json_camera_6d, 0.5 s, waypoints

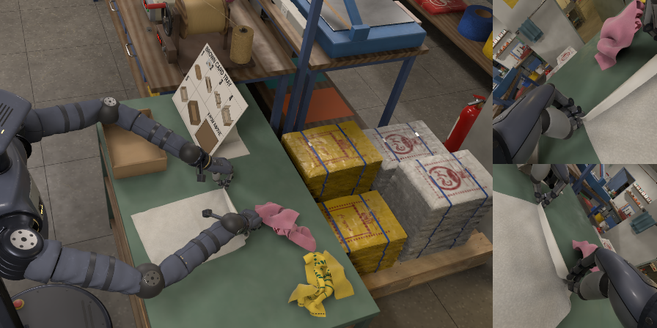R -1 233 1743, 5 65 76, 45 -69 56, 0, tips 13 41 125, 23 54 126, 6 58 125, -10 43 56, -22 42 51. L -81 76 1883, 5 65 76, -97 23 -13, 0, tips 15 -41 123, 25 -50 126, 5 -42 122, -10 -43 56, -22 -41 51. Base. Camera 2270, 11 -69 -72
{"right": {"position": [-0.001, 0.233, 1.743], "rotation": [-0.890, -0.317, 0.329, 0.454, -0.694, 0.559], "gripper": 0.000, "thumb": [0.013, 0.041, 0.125], "index": [0.023, 0.054, 0.126], "middle": [0.006, 0.058, 0.125], "ring": [-0.010, 0.043, 0.056], "little": [-0.022, 0.042, 0.051]}, "left": {"position": [-0.081, 0.076, 1.883], "rotation": [0.253, 0.726, -0.640, -0.966, 0.225, -0.127], "gripper": 0.000, "thumb": [0.015, -0.041, 0.123], "index": [0.025, -0.050, 0.126], "middle": [0.005, -0.042, 0.122], "ring": [-0.010, -0.043, 0.056], "little": [-0.022, -0.041, 0.051]}, "base": [0.000, 0.000, 0.000]}

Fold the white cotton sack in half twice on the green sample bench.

{"right": {"position": [0.001, 0.235, 1.743], "rotation": [-0.888, -0.315, 0.334, 0.456, -0.691, 0.561], "gripper": 0.000, "thumb": [0.018, 0.066, 0.114], "index": [0.021, 0.042, 0.120], "middle": [0.006, 0.047, 0.120], "ring": [-0.010, 0.044, 0.056], "little": [-0.022, 0.042, 0.051]}, "left": {"position": [-0.075, 0.075, 1.886], "rotation": [0.253, 0.726, -0.640, -0.966, 0.225, -0.126], "gripper": 0.000, "thumb": [0.015, -0.033, 0.123], "index": [0.024, -0.061, 0.126], "middle": [0.006, -0.058, 0.124], "ring": [-0.010, -0.042, 0.060], "little": [-0.022, -0.040, 0.054]}, "base": [0.000, 0.000, 0.000]}
